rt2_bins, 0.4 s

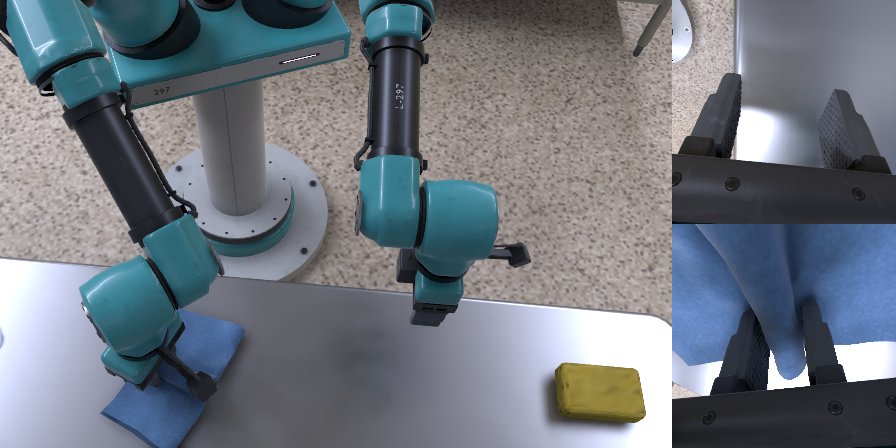R 747 -300 919, 0 0 -100, 67 -74 0, 27. L 805 61 993, 0 0 -100, 91 -42 0, 59. Camera 1102 -242 1795, -46 24 -85, 37 93 7

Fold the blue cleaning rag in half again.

0 128 128 128 128 127 128 197 128 128 128 128 128 128 96
